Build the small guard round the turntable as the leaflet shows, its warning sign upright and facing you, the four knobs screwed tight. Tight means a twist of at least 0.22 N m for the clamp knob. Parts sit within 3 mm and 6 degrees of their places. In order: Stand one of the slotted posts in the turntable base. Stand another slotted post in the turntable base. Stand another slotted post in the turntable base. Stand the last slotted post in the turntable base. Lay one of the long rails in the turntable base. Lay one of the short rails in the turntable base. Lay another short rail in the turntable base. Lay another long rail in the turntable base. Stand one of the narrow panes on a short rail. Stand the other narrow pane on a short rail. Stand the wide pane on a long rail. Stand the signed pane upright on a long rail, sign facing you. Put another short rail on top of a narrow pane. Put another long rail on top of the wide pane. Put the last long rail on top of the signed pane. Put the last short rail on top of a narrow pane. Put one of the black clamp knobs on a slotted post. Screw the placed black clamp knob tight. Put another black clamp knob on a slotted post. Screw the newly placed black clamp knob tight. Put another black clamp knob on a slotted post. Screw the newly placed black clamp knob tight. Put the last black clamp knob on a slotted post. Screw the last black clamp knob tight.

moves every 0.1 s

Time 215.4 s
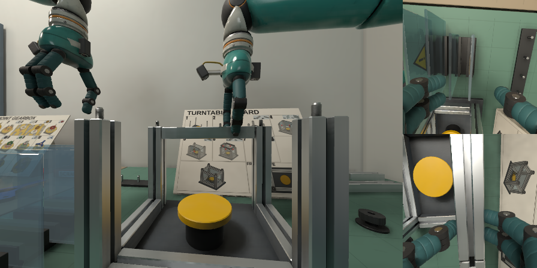C499 R518496319496600502508499600023t500480644i512520646m488520646e587452287 L431483321500600500509500600056t500537645i512465646m488464647e381438267 E506500

hold
R500501500t500530485i500473487m500473489
R500502500
R500504500
R499505499
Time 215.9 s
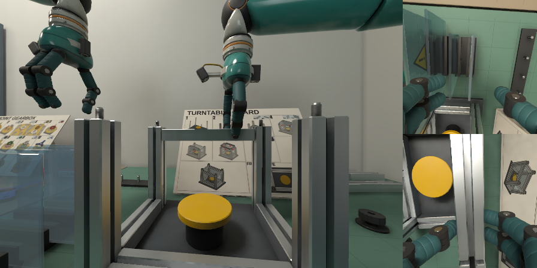C499 R518497319496600502508499600023t500480645i512520646m488520647e587452287 L431483321500600500509500600056t500537645i512465646m488464647e381438267 E506500

R499506499
R499506500
R500506500
R500505500500500499500
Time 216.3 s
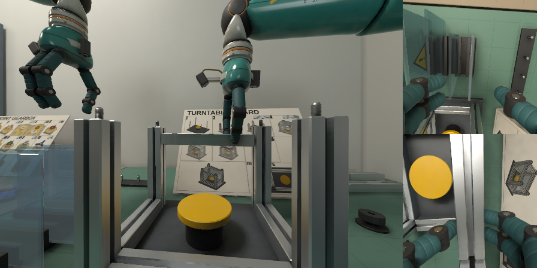C499 R517500319496600502508499600023t500480645i512520646m488520647e587454288 L431483321500600500509500600056t500537645i512465646m488464647e381438267 E506500

R500505499
R499505499
R500505500
R500505500
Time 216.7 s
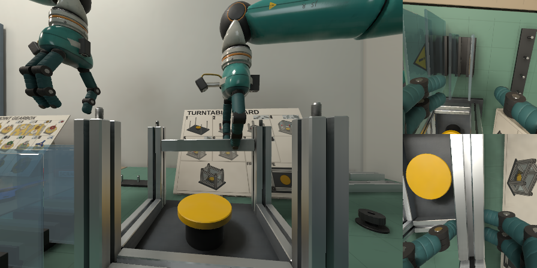C499 R517503319497600502509499600023t500480645i512520646m488520647e587455288 L431483321500600500509500600056t500537645i512465646m488464647e381438267 E506500

R500505500
R500505500
R500505500
R500505500
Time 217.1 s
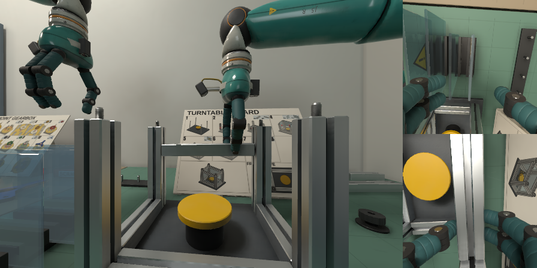C499 R517505319497600501509499600023t500480645i512520646m488520647e587456288 L431483321500600500509500600056t500537645i512465646m488464647e381438267 E506500

R500505500
R500505500
R499505499
R499505499
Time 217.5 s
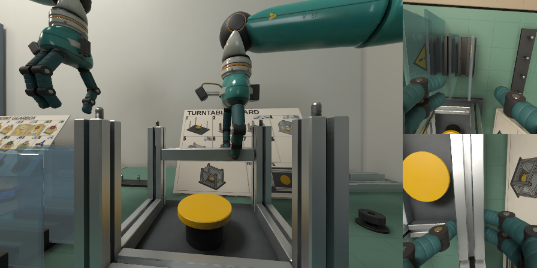C499 R517508319497600502509499600023t500480645i512520646m488520647e587457288 L431483321500600500509500600056t500537645i512465646m488464647e381438267 E506500

R500505500
R500506500
R500506500
R500505500
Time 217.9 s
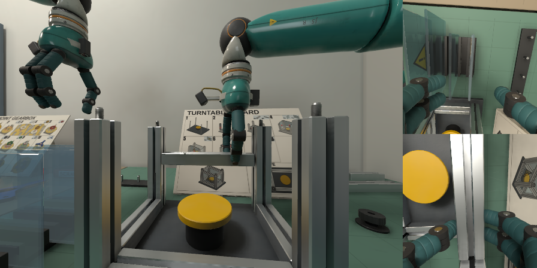C499 R517510319497600502509499600023t500480645i512520646m488520647e587459288 L431483321500600500509500600056t500537645i512465646m488464647e381438267 E506500

R500505500
R500505500e499499500
R500505500
R500504501500500500500
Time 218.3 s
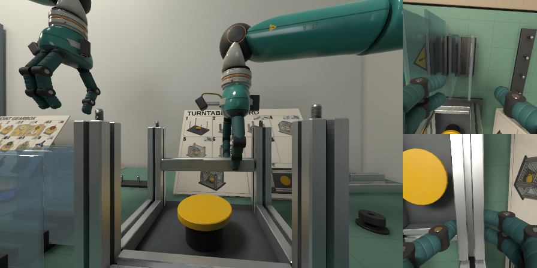C499 R517513319497600502509499600023t500480645i512520646m488520647e587459288 L431484321500600500509500600056t500537645i512465646m488464647e381438267 E506500

R500506501
R500505500
R500505500
R500505500
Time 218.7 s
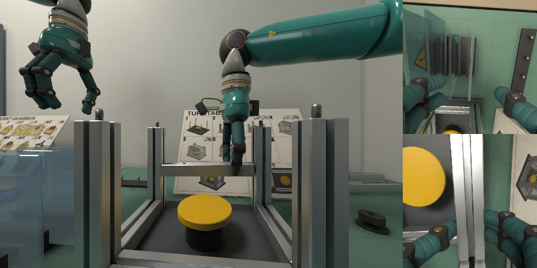C499 R517515319497600501509499600023t500480645i512520646m488520647e587461289 L431484321500600500509500600056t500537645i512465646m488464647e381438267 E506500

R500505500
R500505500
R501506500
R500505499
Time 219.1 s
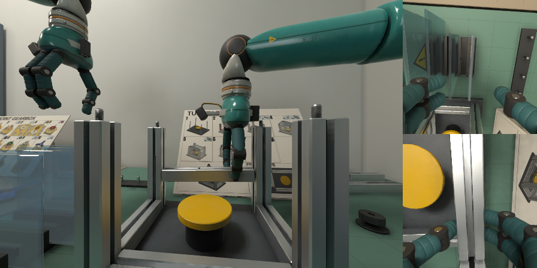C499 R518518319497600501509499600023t500480645i512520646m488520647e588462289 L431484321500600500509500600056t500537645i512465646m488464647e381438267 E506500

R500504499
R500505500
R500506500
R500505500
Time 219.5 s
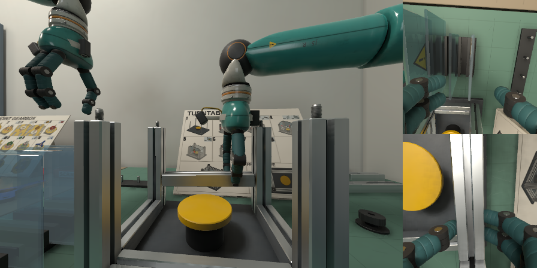C499 R517520319497600501509499600023t500480645i512520646m488520647e588463289 L431484321500600500509500600056t500537645i512465646m488464647e381438267 E506500

R500505500
R500505500t500529486i500472487
R500505500
R499505500
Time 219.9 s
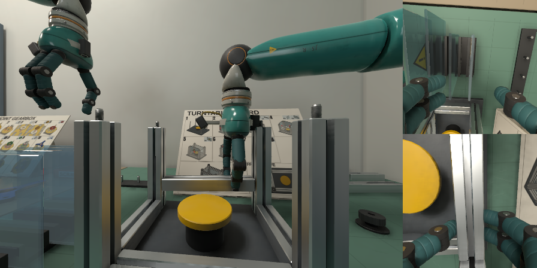C499 R517522319497600501509499600023t500480645i512520646m488520647e588465289 L431484321500600500509500600056t500537645i512465646m488464647e381438267 E506500

R499505500
R500505500
R500505500
R500506500
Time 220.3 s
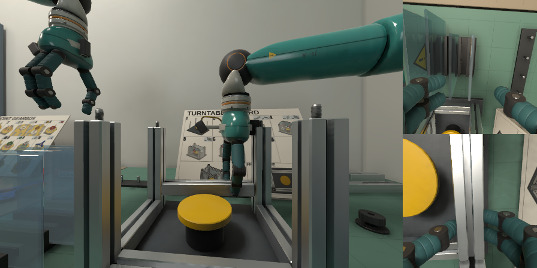C499 R517525319497600501509499600023t500480645i512520646m488520647e588466289 L431484321500600500509500600056t500537645i512465646m488464647e381438267 E506500

R500506500
R499505500
R499505500
R500505500
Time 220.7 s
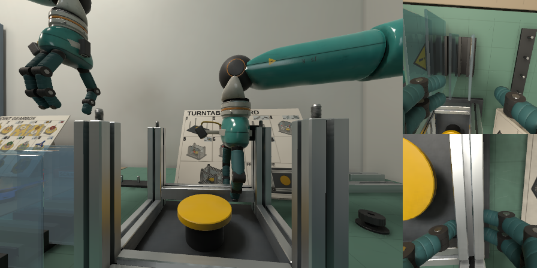C499 R517528319497600501509499600023t500480645i512520646m488520647e588467289 L431484321500600500509500600056t500537645i512465646m488464647e381438267 E506500

R500505500
R500505500
R500505500
R500505500
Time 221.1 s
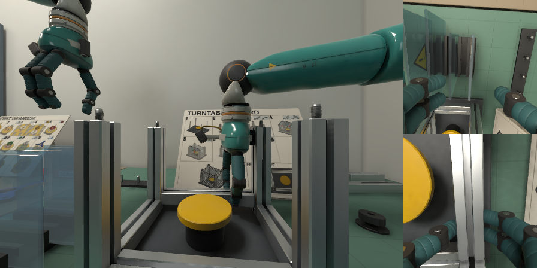C499 R517530319497600501509499600023t500480645i512520646m488520647e588469289 L431484321500600500509500600056t500537645i512465646m488464647e381438267 E506500

R500505500
R500505500
R500505500
R500505500
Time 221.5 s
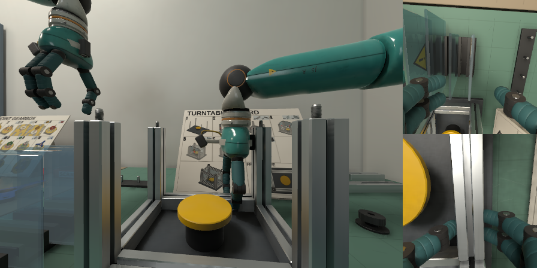C499 R517533319497600501509499600023t500480645i512520646m488520646e588470289 L431484321500600500509500600056t500537645i512465646m488464647e381438267 E506500

R500505500
R500505500
R500506500
R500506499
